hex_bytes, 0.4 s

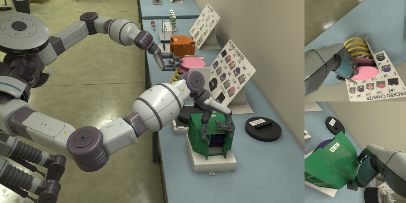R 263 760 902, 3 94 -35, 100 0 9, 59, tips 22 3 154, 21 111 155, 9 54 88. L 156 736 1506, 99 12 6, 11 -98 19, 0, tips 21 -48 152, 25 -66 154, 9 -54 87. Base. Camera 933, 0 55 83, 100 0 0

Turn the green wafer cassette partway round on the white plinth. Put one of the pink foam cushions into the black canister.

8118A97F36F580652DA3C7F77F38018008008007FF8027D18097CB5E8800800800FFF8008008008008008008007FD7C0800800800
